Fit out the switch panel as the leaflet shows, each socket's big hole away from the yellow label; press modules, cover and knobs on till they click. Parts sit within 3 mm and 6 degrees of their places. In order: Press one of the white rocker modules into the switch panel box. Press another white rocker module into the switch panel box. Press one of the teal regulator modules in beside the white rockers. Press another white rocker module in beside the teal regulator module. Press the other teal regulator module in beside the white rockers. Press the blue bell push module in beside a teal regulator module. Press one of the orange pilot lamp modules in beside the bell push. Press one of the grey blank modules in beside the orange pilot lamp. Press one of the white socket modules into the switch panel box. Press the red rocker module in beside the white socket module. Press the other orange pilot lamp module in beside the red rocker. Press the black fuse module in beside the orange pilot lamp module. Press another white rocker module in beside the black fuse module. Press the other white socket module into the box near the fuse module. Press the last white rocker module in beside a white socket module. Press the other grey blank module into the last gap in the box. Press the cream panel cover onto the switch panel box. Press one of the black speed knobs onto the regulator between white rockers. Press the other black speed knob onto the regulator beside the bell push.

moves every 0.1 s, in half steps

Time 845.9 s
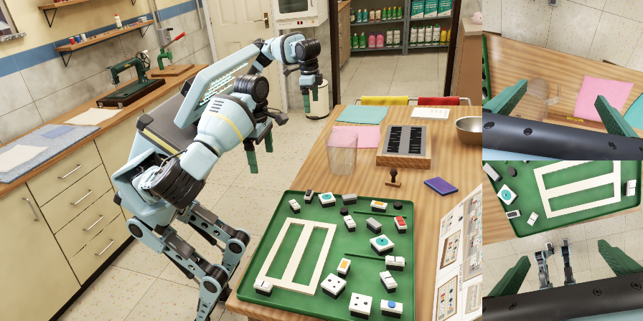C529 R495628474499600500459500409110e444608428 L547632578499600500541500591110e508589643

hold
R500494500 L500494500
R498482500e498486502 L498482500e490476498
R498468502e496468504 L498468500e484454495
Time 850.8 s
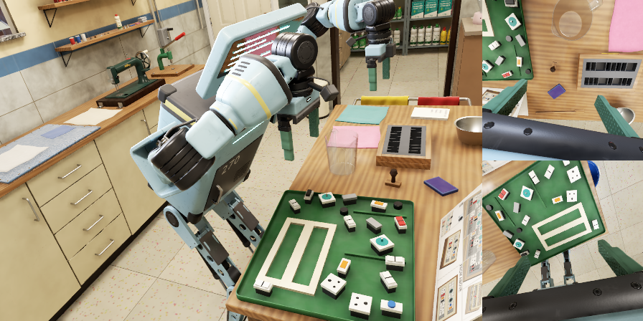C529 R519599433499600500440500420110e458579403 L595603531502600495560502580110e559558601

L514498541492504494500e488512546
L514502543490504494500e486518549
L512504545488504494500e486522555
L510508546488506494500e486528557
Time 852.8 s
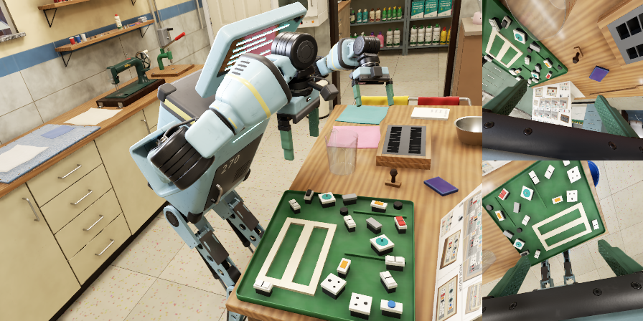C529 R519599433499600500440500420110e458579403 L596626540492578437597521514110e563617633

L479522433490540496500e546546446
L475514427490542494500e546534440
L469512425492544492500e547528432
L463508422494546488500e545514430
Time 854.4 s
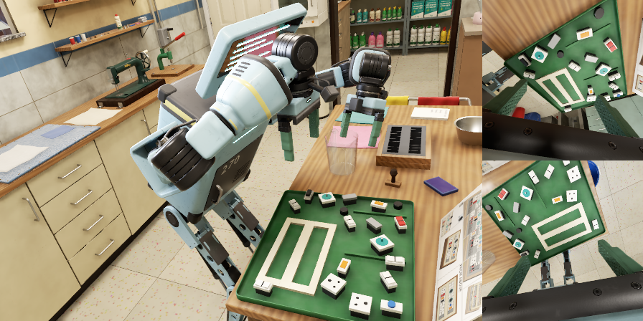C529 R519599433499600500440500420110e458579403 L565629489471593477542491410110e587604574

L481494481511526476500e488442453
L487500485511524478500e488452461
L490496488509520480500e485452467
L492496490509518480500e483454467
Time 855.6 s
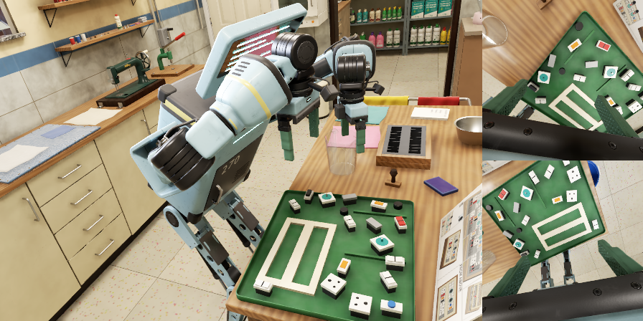C529 R519599433499600500440500420110e458579403 L561627484500600500509500400110e580582558

hold
R482504489e476496493 L496520490500500500460
R461510476e447490486 L491542480500500500460
R440514460e421490481 L485566469500500500460
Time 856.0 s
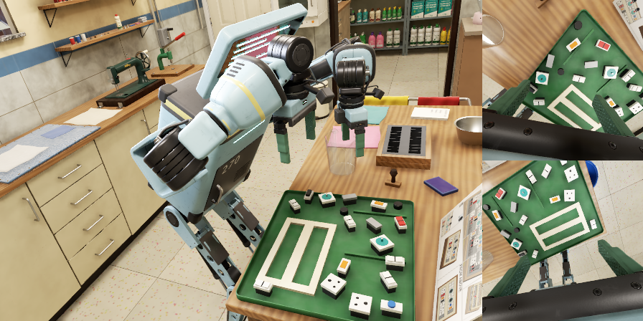C529 R516600431499600500440500420110e453578401 L560632482500600500509500400095e580584556

R428516453e413504476 L483582465500500500464
R418518449e411524472 L483596465
R414520447e411536474 L485602467
R414520445e411538480 L489604474
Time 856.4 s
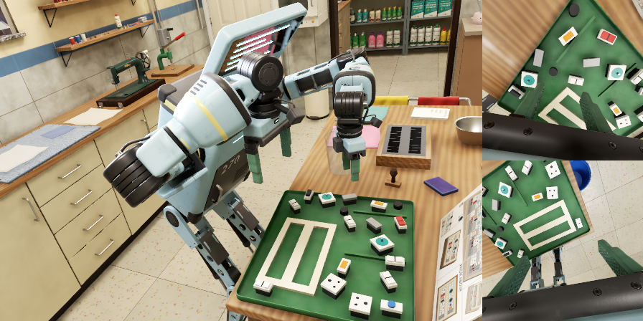C529 R499604420500600501440500420110e433582396 L557651474500600500509500400059e580592547

R414518447e412534488 L491602480
R422516451e414528497 L487590473
R432516457e426516505 L483574467
R447512466e440510508 L485554467
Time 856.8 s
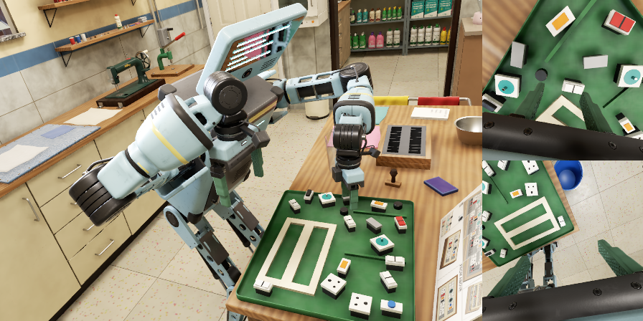C529 R482608409500600501440500420110e415588395 L554671468500600500509500400059e580602540

R461508476e458508506 L489536472
R475506485e474506505 L491522480
R486504491e484502503 L494512488
R494502496
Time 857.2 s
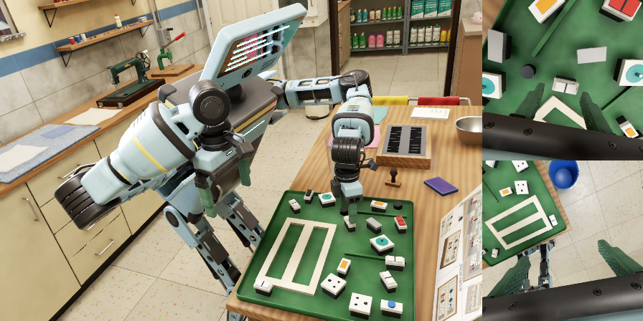C529 R476609405500600501440500420110e408590396 L552676464500600500509500400059e578605535

L500500498
hold
L500500500
L500502500
L502512498
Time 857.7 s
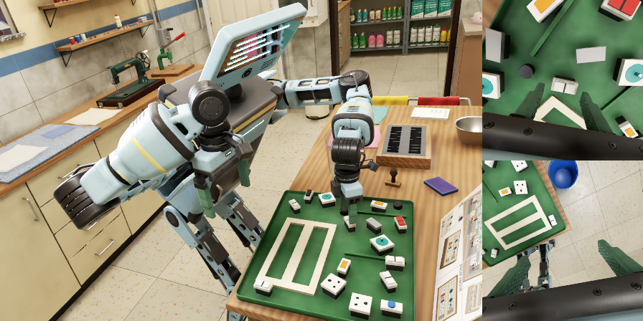C529 R476609405499600501440500420110e408590396 L552677464500600500509500400059e578605534

L504524496502498498500
L504526496
L502522498500500500500
L500516500
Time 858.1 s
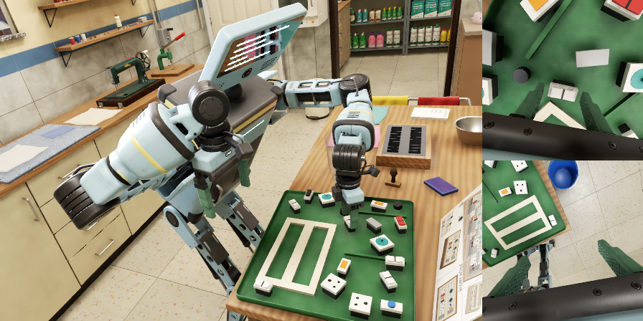C529 R476609405499600501440500420110e408590396 L553682463501600501510501400059e577608533

L500510500
hold
L500502500
L500500500500500500460
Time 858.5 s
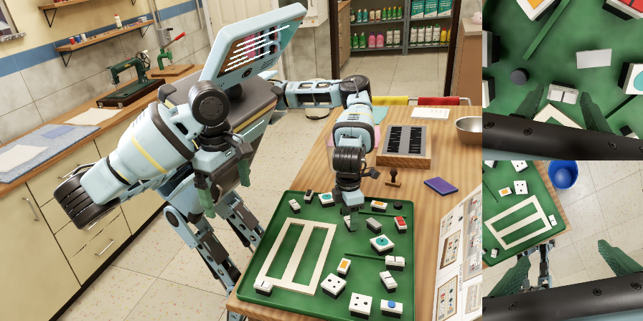C529 R476609405499600501440500420110e408590396 L553683463501600501510500400059e577609533

L500500500500500500460
L500500500500500500460
L500500500500500500490
L500500500500500500490
L500500500500500500490
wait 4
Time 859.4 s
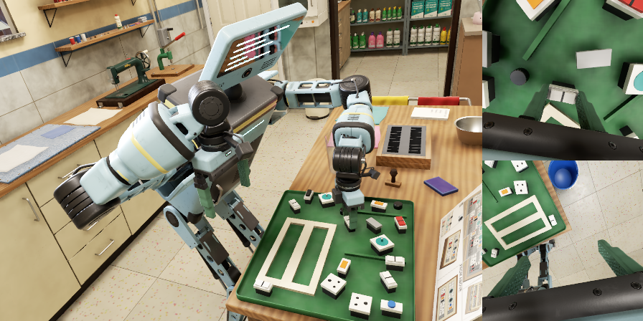C529 R476609405499600501440500420110e408590396 L553683463501600500510500400044e577609533

L500476500e500478504
L500450502
L508426510500494500500
L519420523500488500500
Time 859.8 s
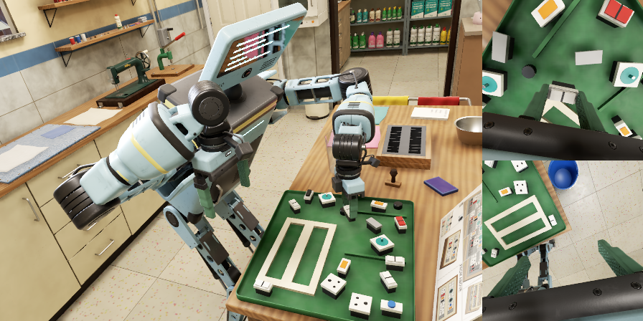C529 R476609405499600501440500420110e408590396 L554671464501600500513500401044e578604535

L540432548500484500500
L557456570502482500500e529472583
L569478585502480502500e528482591
L570492589500480500500e526492599
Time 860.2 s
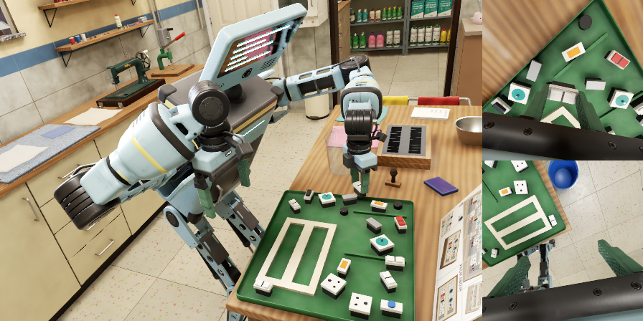C529 R476609405499600501440500420110e408590396 L566663480500600500526500403044e583597551

L570500589500480500500e520500597
L571500587500480500500e514504597
L572500589502480500500e508506594
L572498589502480500500e502506592
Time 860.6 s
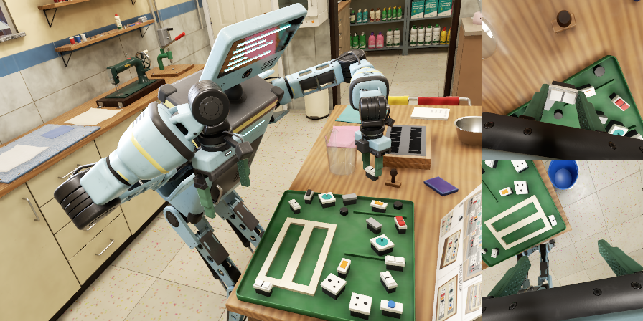C529 R476609405500600501440500420110e408590396 L582663499500600500540500408044e586598572

R500500500 L570500589500480500500e496508592
L571500587500480500500
L571500587500480500500
L572500589502480500500
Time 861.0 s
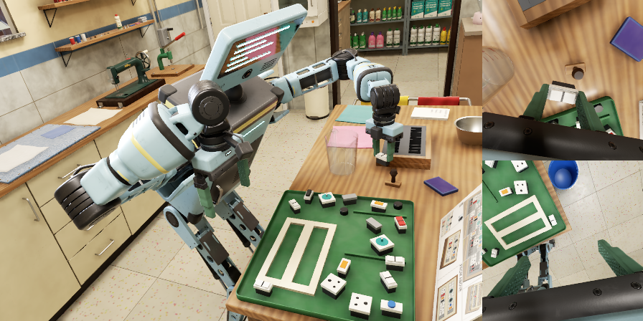C529 R476609405499600501440500420110e408590396 L597663518500600500554500416044e585601592

L572500589502480500500e483510567
L570500589500480498500e482510561
L571500587500480498500e480512559
L570500589500480500500e480512551
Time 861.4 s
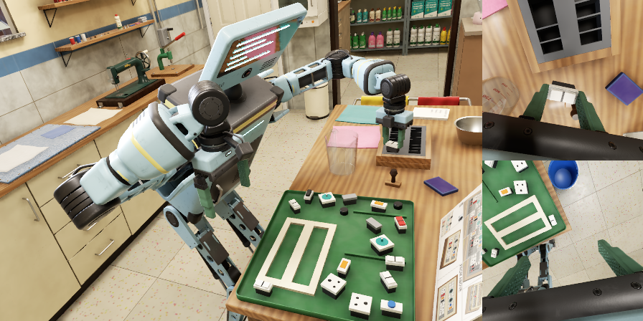C529 R476609405499600501440500420110e408590396 L612663537500600500565500424044e581604606

L572498589500480500500e482508541
L572500589502480498500
L572500589502480498500
L571500587500480500500
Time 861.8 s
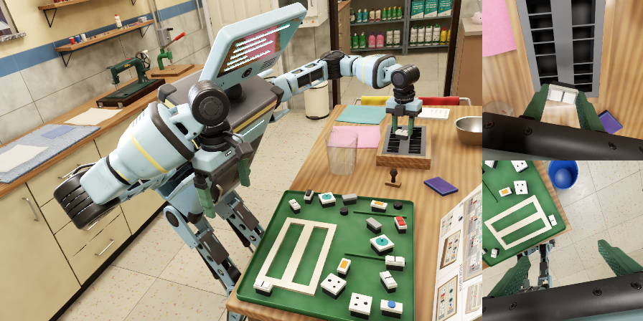C529 R476609405499600501440500420110e408590396 L627663556500600500576500435044e577606614

L570500589500480500500
L570500589500480498500
L570504589502480498500e500500498
L571508587502480498500e506496488
